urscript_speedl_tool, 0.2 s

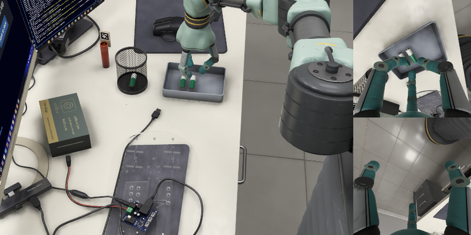R 687 670 873, 0 100 0, -99 0 12, 142, tips 0 -82 147, 71 41 147, -71 41 147. L 65 902 994, 0 100 0, 99 0 -10, 27, tips 0 22 146, 19 -11 147, -19 -11 146. Camera 1708, 2 74 67, 100 -2 0

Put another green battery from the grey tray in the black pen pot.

speedl(in_tool([0.000, 0.000, 0.000, 0.00, 0.00, 0.00]), a=5) # right
rq_move(0) # right
set_thumb([0.000, 0.000, 0.000]) # right
set_index([0.000, 0.000, 0.000]) # right
set_middle([0.000, 0.000, 0.000]) # right
speedl(in_tool([0.002, -0.002, 0.062, 0.00, 0.00, 0.00]), a=5) # left
rq_move(205) # left
set_thumb([0.000, 0.000, 0.000]) # left
set_index([0.000, 0.000, 0.000]) # left
set_middle([0.000, 0.000, 0.000]) # left
